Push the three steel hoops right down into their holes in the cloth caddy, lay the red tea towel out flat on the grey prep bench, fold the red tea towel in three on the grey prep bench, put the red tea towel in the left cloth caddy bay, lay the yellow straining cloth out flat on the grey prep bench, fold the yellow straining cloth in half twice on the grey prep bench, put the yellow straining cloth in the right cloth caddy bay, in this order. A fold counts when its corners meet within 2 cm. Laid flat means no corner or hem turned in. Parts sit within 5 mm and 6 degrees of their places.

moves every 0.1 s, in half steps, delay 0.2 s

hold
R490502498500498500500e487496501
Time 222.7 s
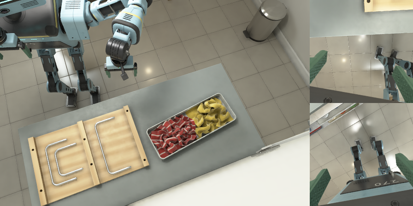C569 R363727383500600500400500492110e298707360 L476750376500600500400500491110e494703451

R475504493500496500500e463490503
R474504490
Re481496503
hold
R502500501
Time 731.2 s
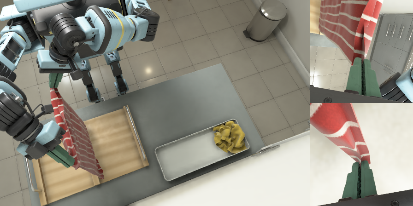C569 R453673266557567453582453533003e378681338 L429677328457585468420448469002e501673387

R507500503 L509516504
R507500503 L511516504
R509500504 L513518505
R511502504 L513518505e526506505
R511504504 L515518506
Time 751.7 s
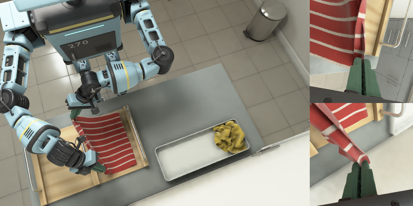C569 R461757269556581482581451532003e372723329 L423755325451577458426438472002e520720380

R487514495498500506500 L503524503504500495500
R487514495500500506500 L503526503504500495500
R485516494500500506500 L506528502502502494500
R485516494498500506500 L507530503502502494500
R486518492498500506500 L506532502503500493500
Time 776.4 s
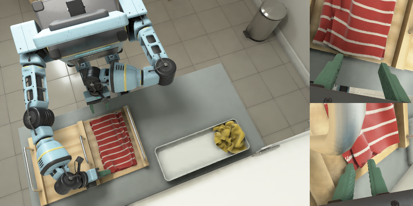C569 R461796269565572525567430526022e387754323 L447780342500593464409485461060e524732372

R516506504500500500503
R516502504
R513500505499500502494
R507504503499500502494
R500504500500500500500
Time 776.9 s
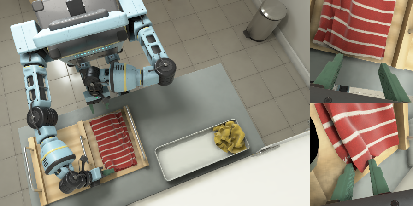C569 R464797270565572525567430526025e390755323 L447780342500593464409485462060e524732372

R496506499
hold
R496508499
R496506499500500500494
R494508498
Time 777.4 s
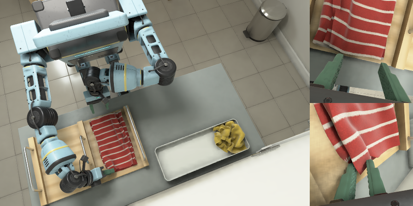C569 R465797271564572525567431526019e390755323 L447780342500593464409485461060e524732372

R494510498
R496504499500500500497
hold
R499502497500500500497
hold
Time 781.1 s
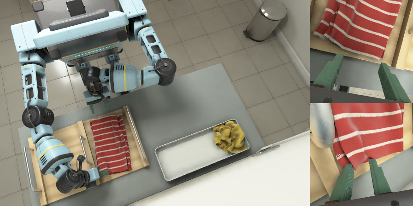C569 R457794268549585519580447530027e388749322 L447780342500593464409485461060e524732372

R507472488493506497513
R504476489493504497500
R501484492494502498500
R500492494
hold
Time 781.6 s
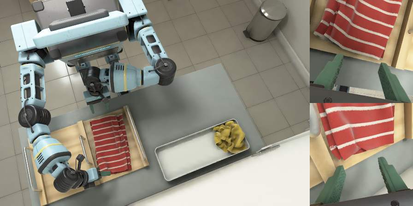C569 R458788265551585513580448530056e386747321 L447780342500593464409485462060e524732372

hold
hold
R496496499500502500504 L506504500497498497503
R493492497 L513510499495496496494
R487488495497500501500 L520514497494496493494
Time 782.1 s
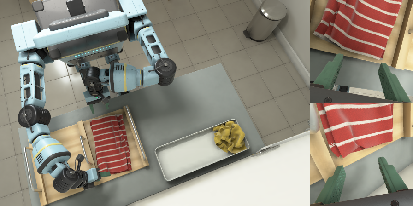C569 R458786264552585511579448530056e386746321 L448780342500593464409485461060e524732372

R483486494497500503500 L527518497495494492500
R481484493 L529520498493492491494
R482484491497500501500 L529522498491492490500
R486486492497500501500 L529520496491494490494
R489492494 L530520499493494491500
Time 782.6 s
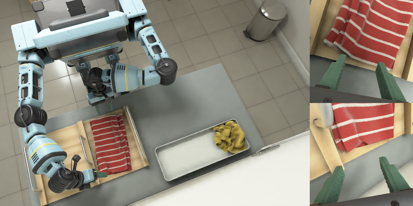C569 R454783263551586509580449531060e383745321 L453784342508591459410489458051e525733373

R493496497 L530518501493492491494e506498502
L528518500493492491500
L522514498495494492495
L513510499496496494500
L506506500
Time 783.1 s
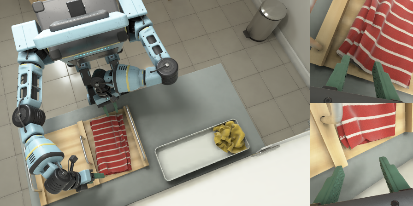C569 R451781262550586508581450531060e381744320 L462790341520586453413494452034e527733374

hold
L500500500
hold
L500500500498500499497
L503502497490500498500
L505504493482498497495
L505506493479498499500
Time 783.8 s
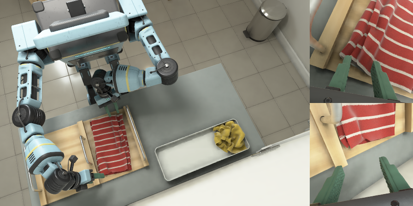C569 R451781262550586508581450531060e381744320 L463791341522585452413495451032e527734374

L502504494479498499497
L504506495478498496500
L507508494480498497500e491500496
L506512489488498498500
L507518488
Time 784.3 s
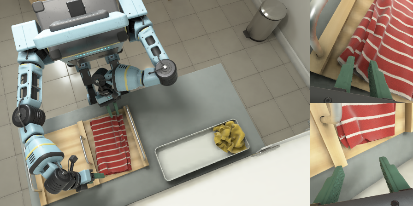C569 R451781262550586508581450531060e381744320 L464792340525573437414487451024e526735373

L506520489
L503516493
L501514496
R500500500 L501514498
L501510498
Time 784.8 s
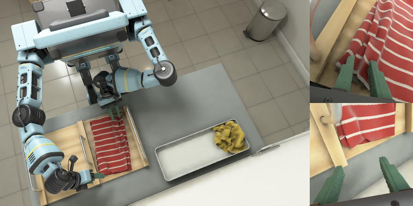C569 R451781262550586508581450531060e381743321 L466796337526570433414486451024e525737373

L498506499
hold
L501506498499502502504
L502506501
L506506502502500501506
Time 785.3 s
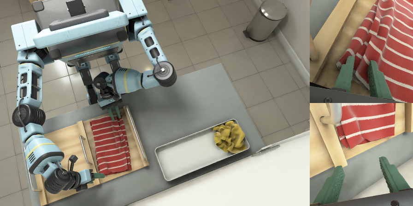C569 R451781262550586508581450531060e381743321 L466798337527569433414486451024e525738373

L507506503
L507506503502500501505
L509504505
L509504505502498501505
L507504503
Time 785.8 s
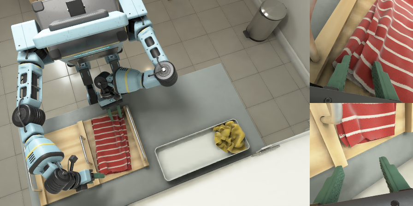C569 R451781262550586508581450531060e381744321 L466797337526569432414485452037e526738373

L506504502
hold
hold
L500502504
L498498506
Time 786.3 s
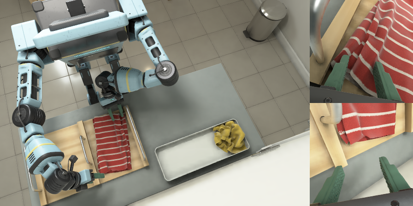C569 R451781262550586508581450531060e381744321 L468797337526569433414485451041e527738374

L496490511
L494482515e496484499
L493474519
L490470520500500500505
L489476513506502500500
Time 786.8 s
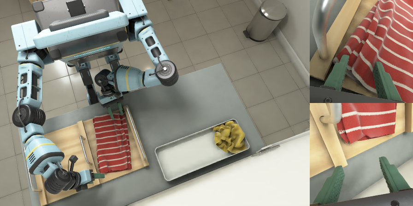C569 R452781262550586508581450531060e381743321 L467795340526570433414485451042e527737373

L487486506514504503506
L482488502524504505500
L478488502528506504508
L478488502524506505500
L483490504518504504500e498490499
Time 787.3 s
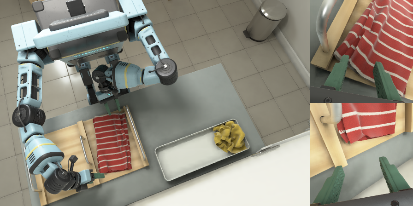C569 R451781262550586508581450531060e381743321 L463790343523577440413489452042e526734373

L492494503510502502500
hold
hold
hold
L507506498493504495495
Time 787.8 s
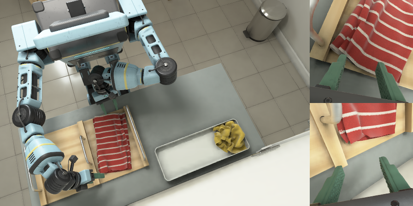C569 R451781262550586508581450531060e381744320 L460787344519585451412493453050e526732373

L514512497488506491500
L517514496485506488494
L517512496485506488500
L515512495485508488494
L515512495485508488500
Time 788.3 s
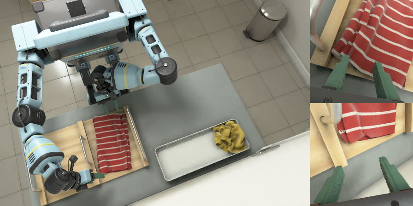C569 R451781262550586508581450531060e381744320 L462789343522580444410495457040e526732373

L515510495485506488494
L515510495485506488500
L515516493490504492500
L515520489e506502502
L509520488
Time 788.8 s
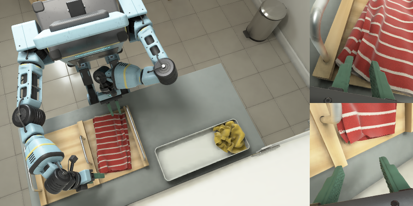C569 R451781262550586508581450531060e381744320 L466792341527568432407500463028e525732373

L502516490
L498514493500500500503
L500512496500500500496
L501510498
L500508500
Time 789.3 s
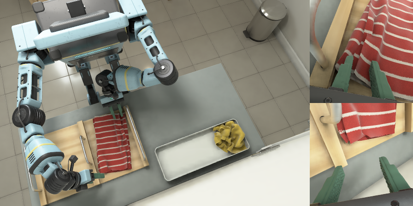C569 R451781262550586508581450531060e381744320 L468797339527567431407500464030e526734373

hold
hold
L496506499
L494506498
L488506498
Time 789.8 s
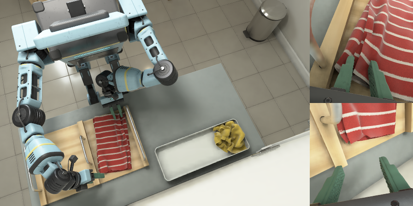C569 R451781262550586508581450531060e381744320 L468798339527566430407500464025e526735373

R501500498 L482506496
L479506494
L479506494
L479506494
L479506494e483500494
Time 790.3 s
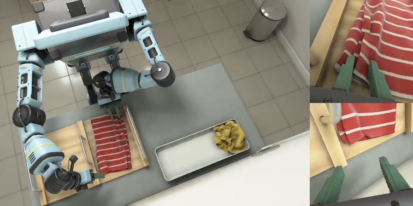C569 R452781262550586508581450531060e382744320 L465798337528566430407501464024e522736371

L481508495
L481508495
L486508497
L490506498502502501504
hold
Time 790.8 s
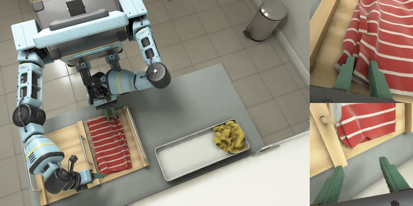C569 R452781262550586508581450531060e382743321 L460798336528566430407501463024e518736370

L499506502502502501506
L503506503
L505506504504500501506
L507506505
L507506505502500501506
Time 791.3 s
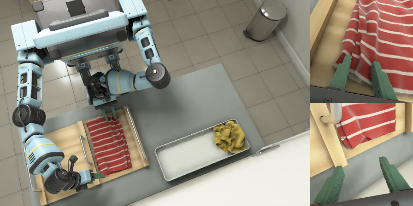C569 R451781261550586508581450531060e382743321 L459798336527566430407500464038e517736369

L507506503
hold
L506504502
hold
L503502503
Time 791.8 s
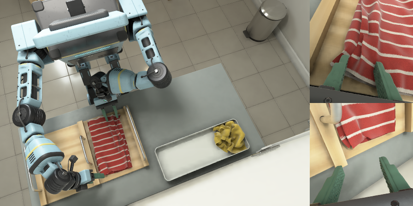C569 R451781261550586508581450531060e382743321 L460798336527566430407500464043e519736370

L500498506
L496492511
L492484514e493486497
L491474518
L490470520502500501505
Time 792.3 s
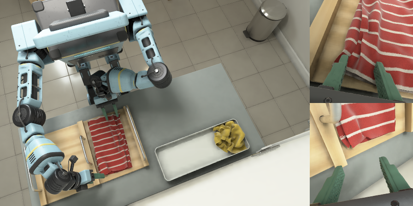C569 R452781261550586508581450531060e382743321 L461797338527567431407500464044e519736370

L491478514505498504500
L494488504510498508500
L490488503519496512500
L487484506524496516505
L486482508525496518500
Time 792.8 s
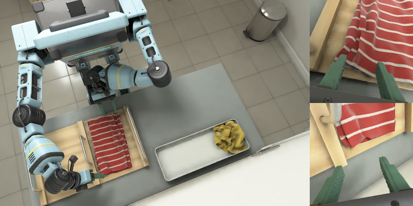C569 R452781261550586508581450531060e382744321 L458791342525572435407499463049e519733370

L487482506525496518500e516496508
L488486504520496514500
L490490503515498510500
hold
L499498502502500501505
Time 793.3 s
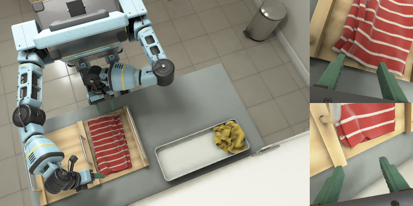C569 R452781261550586508581450531060e382743321 L455787343516586452409494459054e523733372

hold
L500500500500500500497
hold
hold
hold
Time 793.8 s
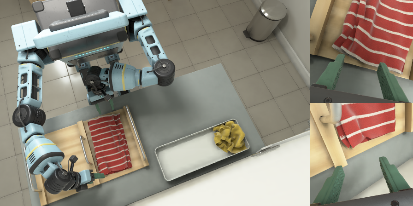C569 R452781261550586508581450531060e382744321 L454786344514588455409493459056e523733372

L503508493497502497494
L508516486496504494500
L508520484497504492494
L511518483496502494500
L508518484496504494494
L508516484494504493500
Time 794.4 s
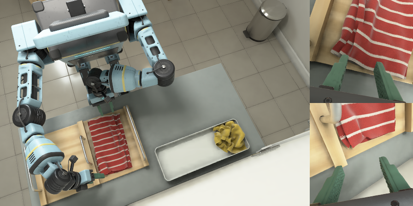C569 R452781261550586508581450531060e382744321 L455789341516587453408496461044e523734372

L508518484494504493494
L506518483496504494500
L506518485498502495494
L504518489
L502516494500500500494
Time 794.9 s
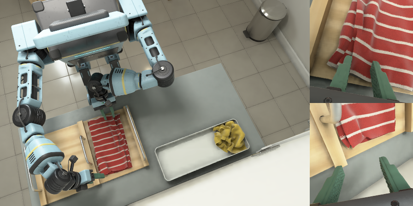C569 R452781261550586508581450531060e382744321 L458793337519584449407499464032e523736372

L501512496
L501510498500500500494
hold
L501502503500500500495
L503500503
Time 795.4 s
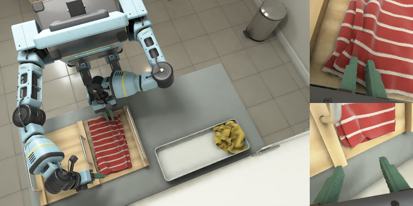C569 R452781261550586508581450531060e382744321 L458798335520583448407501464014e523738371

L507500505500500500497
L509500504e507492503
L510500502500500500508
L508500501
L506498500
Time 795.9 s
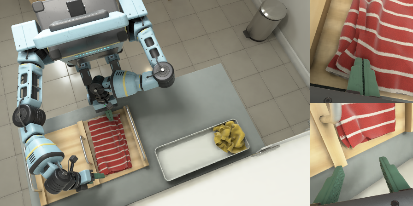C569 R452781261550586508581450531060e382744321 L460798335520583448407500464001e524738372

L506500502500500500497
L504500501
hold
L499496502500500500508
L499488504
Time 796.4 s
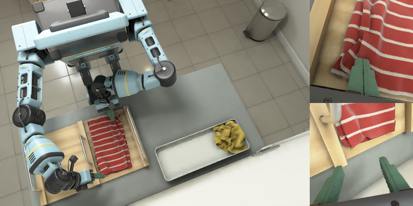C569 R452781261550586508581450531060e382744320 L461798336520583448407500464000e525737373

L495478509
L492474514500500500509
L486474514503500503500
L481476512505500508518
L474470512510498512500
